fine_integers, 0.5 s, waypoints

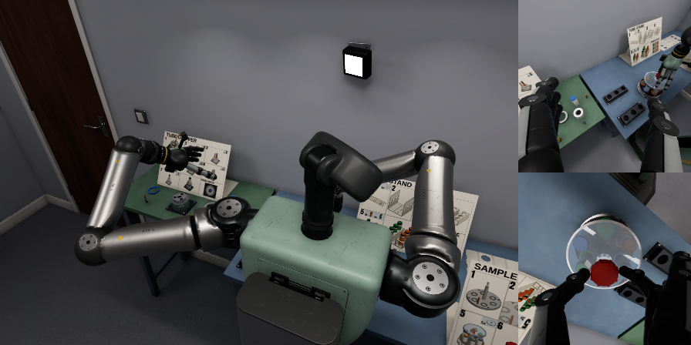R 382 52 168, 1 1 -100, -63 78 0, 43, tips 0 -31 145, 23 96 135, 0 29 147, -23 94 136. L 319 500 452, 70 -46 -54, -58 -81 -6, 126, tips 0 76 145, 23 -74 147, 0 -74 147, -23 -74 147. Base. Camera -459 -132 1092, 72 39 -57, 45 -89 -4
38193,5242,16803,-10417,29558,63,4315,0,-3136,14483,2303,9648,13450,0,2949,14652,-2303,9353,13592,31863,50050,45235,24264,-8172,13568,12610,0,7574,14486,2303,-7409,14653,0,-7409,14653,-2303,-7409,14653,0,0,0

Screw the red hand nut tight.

38243,5237,16844,-24989,18863,-62,4361,0,-3142,14483,2303,10250,12990,0,3014,14649,-2303,10161,12988,31845,50033,45254,24268,-8190,13586,12610,0,7576,14485,2303,-7410,14652,0,-7410,14652,-2303,-7410,14652,6,-8,-1
